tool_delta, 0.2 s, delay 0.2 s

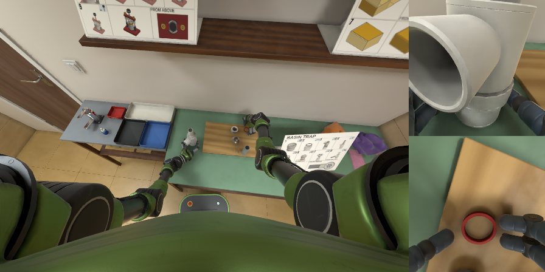R 320 946 545, 1 100 0, 33 0 -94, 47, tips 0 -33 130, 12 32 131, -12 31 131. L -91 937 438, 24 24 94, 97 0 -24, 53, tips 0 37 145, 12 -36 147, -12 -32 146. Base. Camera 1764, 0 89 46, 100 0 0

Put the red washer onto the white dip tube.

R500500506500499500499t500500500i500500500m500500500 L500500500500500500485t500475494i500521495m500521494 B500500500
